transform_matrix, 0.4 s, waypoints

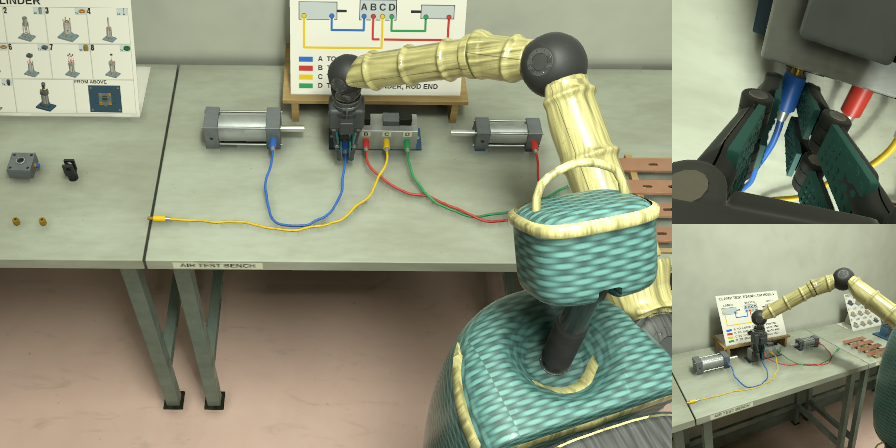R 865 39 54, -1 0 -100, -32 -95 0, 15. Base. Camera -388 500 1476, 58 -20 -79, -32 -95 1
matrix: 0.949 -0.317 -0.007 0.865 -0.317 -0.949 0.002 0.039 -0.007 0.000 -1.000 0.054; gripper: 0.015
base: 0.000 0.000 0.000

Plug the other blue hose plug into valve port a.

matrix: 0.949 -0.317 -0.003 0.880 -0.317 -0.949 0.002 0.033 -0.004 -0.001 -1.000 0.054; gripper: 0.000
